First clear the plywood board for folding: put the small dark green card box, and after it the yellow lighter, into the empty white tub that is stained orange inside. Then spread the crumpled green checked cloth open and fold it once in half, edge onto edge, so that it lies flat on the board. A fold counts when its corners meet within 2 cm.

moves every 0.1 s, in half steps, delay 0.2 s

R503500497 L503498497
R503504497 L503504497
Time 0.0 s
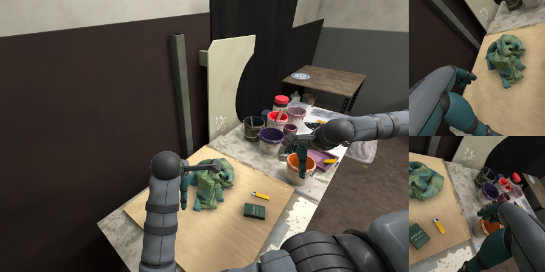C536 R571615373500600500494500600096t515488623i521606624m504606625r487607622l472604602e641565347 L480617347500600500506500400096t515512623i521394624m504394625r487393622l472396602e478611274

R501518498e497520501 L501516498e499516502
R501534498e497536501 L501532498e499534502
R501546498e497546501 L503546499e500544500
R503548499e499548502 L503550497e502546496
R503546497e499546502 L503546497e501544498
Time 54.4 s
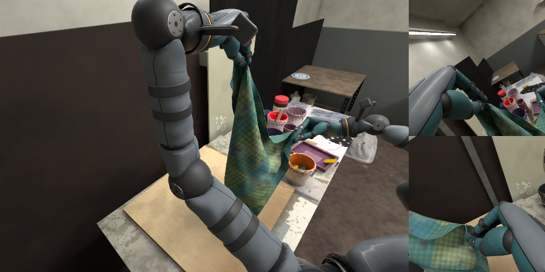C536 R573596384418551474466493594000t515541625i524547625m505548625r490543556l478542551e673591334 L514527356537578550459562434000t516460625i525452625m508450626r490457556l478458551e488569310

R497434466523510473500 L438524477494478504500e471512461
R496434465523510473500 L437524475494478504500
R496436465522510470500 L439524475492476503500
R496436465522508470500 L438524477492476503500e480512465
R497434466524508471500 L438524477493476506500
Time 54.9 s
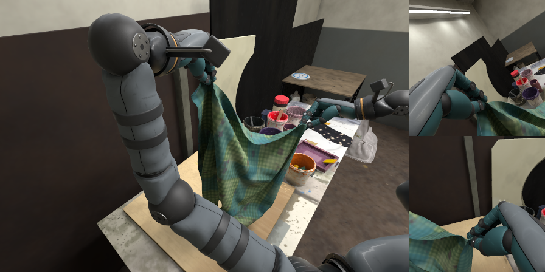C536 R572580377433574495472481594000t515541625i524547625m505548625r490543556l478542551e669572330 L496535349523582552473557422000t516459625i525452625m508450626r490457556l478458551e481573301

R497436466524510471500 L439524475493476506500t501479492
R497436466523510473500e460438472 L438524477494476504500
R496436465523508473500e457440468 L438524477494476504500
R496438465522508470500 L438524477494478504500
R497442468521510472500 L443522480494480504500
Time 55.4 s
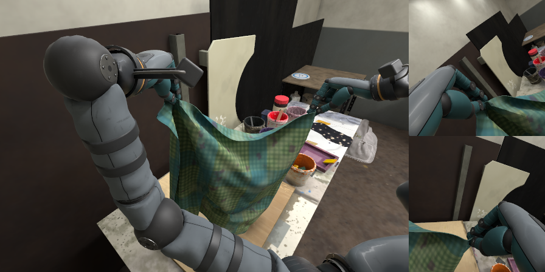C536 R572562369456588518473468591000t515541625i524547625m505547625r490543556l478542551e659555322 L477542344508586550490551415000t516459625i525452625m508450626r490457556l478458551e477577293

R496446470520508474500 L452520481495480502500
R498458475515506480500 L465514485497486503500
R501472483512504488500 L478508490498492504500
R503486493507502494500 L492502494499494502500
hold
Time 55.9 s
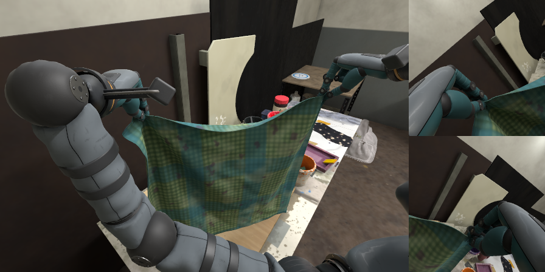C536 R571549362479591536471459586000t515542625i524547625m505547625r490543556l478542551e649545315 L463548339498588547503547412000t516459625i525451625m508450626r490457556l478458551e476579290

hold
R502500496
hold
R502498496500500500500
L505498498
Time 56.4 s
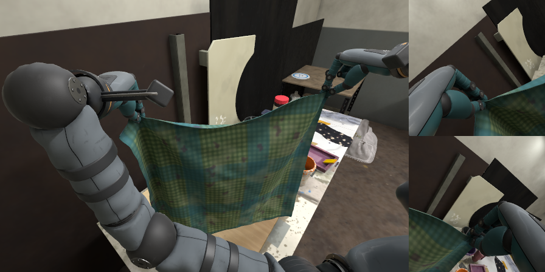C536 R571548362481590538471458586000t515542625i524547625m505547625r490543556l478542551e649545314 L462548339497588547505547412000t516459625i525451625m508450626r490457556l478458551e475579290

L507498499
hold
R503500497
hold
hold
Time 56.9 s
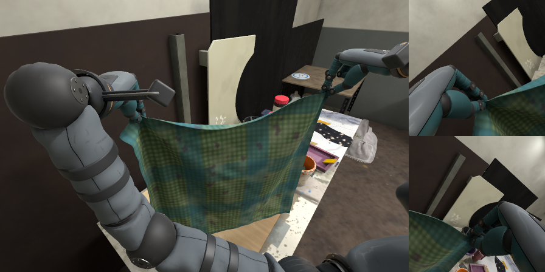C536 R571548362481590538471458586000t515542625i524547625m505547625r490543556l478542551e649545314 L462548339497588547505547412000t516459625i525451625m508450626r490457556l478458551e475579290

hold
hold
hold
hold
hold
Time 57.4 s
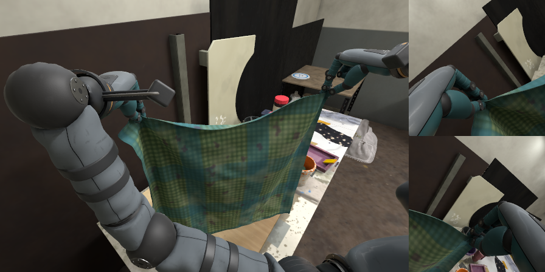C536 R571548362481590538471458586000t515542625i524547625m505547625r490543556l478542551e649545314 L462548339497588547505547412000t516459625i525451625m508450626r490457556l478458551e475579290

hold
hold
hold
hold
hold
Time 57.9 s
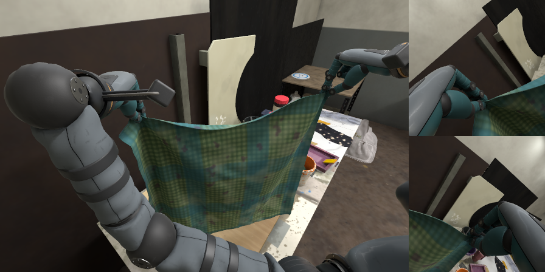C536 R571548362481590538471458586000t515542625i524547625m505547625r490543556l478542551e649545314 L462548339497588547505547412000t516459625i525451625m508450626r490457556l478458551e475579290

hold
hold
hold
hold
hold
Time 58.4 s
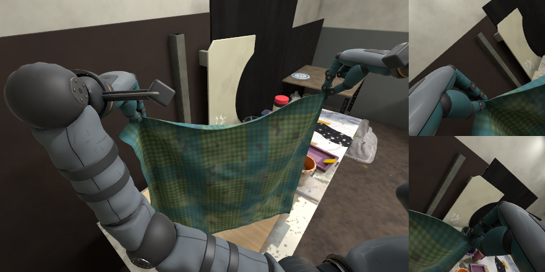C536 R571548362481590538471458586000t515542625i524547625m505547625r490543556l478542551e649545314 L462548339497588547505547412000t516459625i525451625m508450626r490457556l478458551e475579290

hold
hold
hold
hold
hold
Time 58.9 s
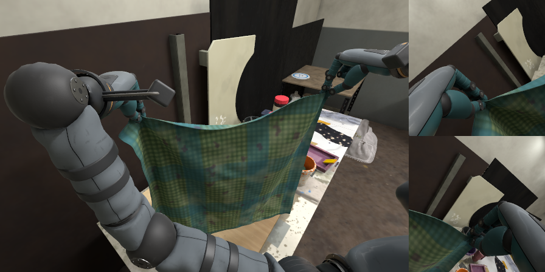C536 R571548362481590538471458586000t515542625i524547625m505547625r490543556l478542551e649545314 L462548339497588547505547412000t516459625i525451625m508450626r490457556l478458551e475579290

hold
hold
hold
hold
hold
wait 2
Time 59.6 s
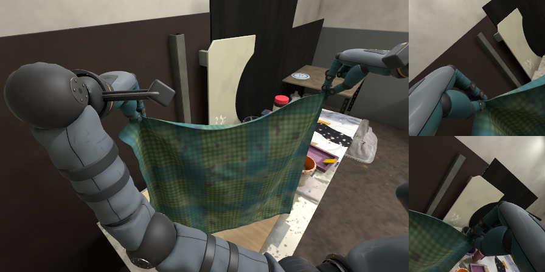C536 R571548362481590538471458586000t515542625i524547625m505547625r490543556l478542551e649545314 L462548339497588547505547412000t516459625i525451625m508450626r490457556l478458551e475579290

hold
hold
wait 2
R499508528 L495508526500506500500
R492518558503500499500 L488518558500512500500
R488528582503500499500 L481526583500516500500
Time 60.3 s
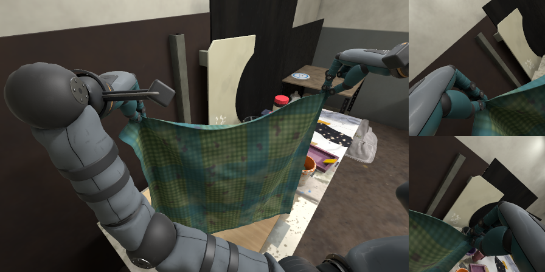C536 R571548363481590538471458586000t515542625i524547625m505547625r490543556l478542551e648545316 L462548339497588547504547412000t516459625i525451625m508450626r490457556l478458551e476579290

R486532592504500500500 L478530591500518500500
R486538592 L480536590502518501500
R486544586504500502500e475524537 L482540586502516501500
R486548581505502502500 L482548582504506500500
R487554579507502503500 L485554579508496501500
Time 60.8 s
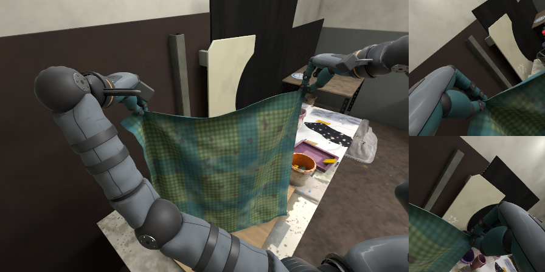C536 R567557387481590540471456585000t515542625i524547625m505547625r490543556l478542551e642551326 L456557363505589546490546412000t516459625i525451625m508450626r490457556l478458551e478579299

R488560578509502504500 L484560576511488500500e488548508
R488564573508502506500 L487562575511484500500
R489568570507504505500 L489566570511484500500
R489572570507504505500 L492570568511484500500
R489574565507502505500 L491574566511484500500
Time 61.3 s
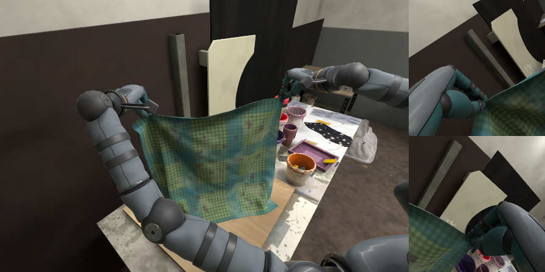C536 R562573409479587545474451583000t515542625i524547625m505547625r490543556l478542551e636561336 L451573386502585552496552415000t516459625i525451625m508450626r490457556l478458551e476590302

R491578561507502505500 L491578561511484500500
R492580558507502505500 L491580555510484498500
R492584553505502504500 L493582551508486497500
R492586549503502503500 L496586549507486499500
R494590543503500503500 L496590544507486499500
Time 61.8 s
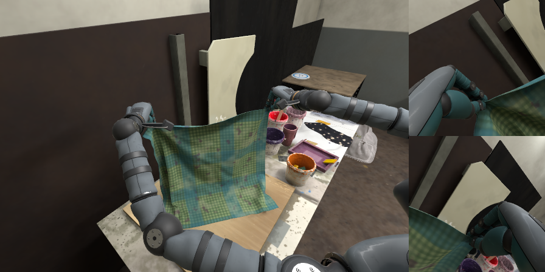C536 R558597429477583550478445581000t515542625i524547625m505547625r490543556l478542551e629574344 L447597405494580559510560420000t516459625i525451625m508450626r490457556l478458551e476602303

R495592537502500505500 L496590540508486497500e510530517
R496590535502500505500 L496588535506486496500m497510495
R497572527503500503500 L497570527505488498500
R499552517e470556504 L501550518504492500500
R502526505 L501524507
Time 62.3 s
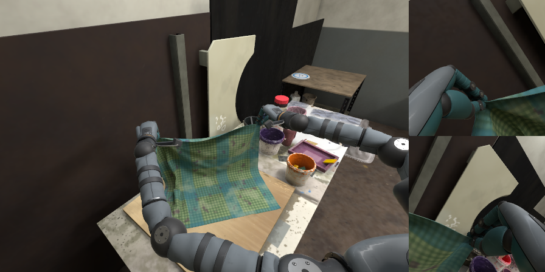C536 R555620440474582551479444580000t515542625i524547625m505547625r490543556l478542551e621591348 L444620416489577562521563425000t516459625i525451625m506451626r490457556l478458551e478610307

R505508498502502501500 L503506499500498500500
hold
hold
hold
L506498496
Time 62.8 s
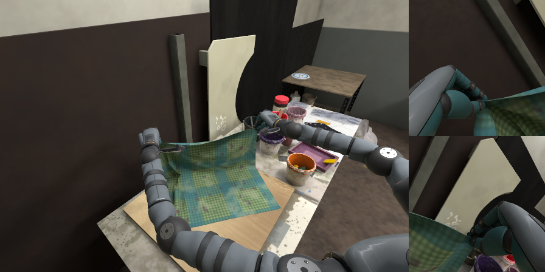C536 R555625442474581552480443580000t515542625i524547625m505547625r490543556l478542551e620595349 L444625418487577563523564427000t516459625i525451625m505453625r490457556l478458551e479612308

R505498493
hold
R505498493
hold
hold
